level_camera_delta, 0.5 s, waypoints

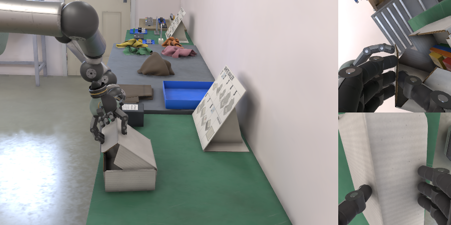R -172 595 1378, 28 96 3, -95 28 -13, 61, tips 0 -40 145, 23 39 146, 0 39 146, -23 39 146. L -201 604 1503, -1 11 -99, 63 77 8, 0, tips 0 10 145, 23 -5 146, 0 -5 146, -23 -3 146. Base. Camera 758, 1 35 94, 100 -4 0

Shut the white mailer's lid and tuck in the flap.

R505505498500500499499t500500500i500499500m500498500r500498500 L500495499499500499500t500501500i500500500m500499500r500499500 B501500500
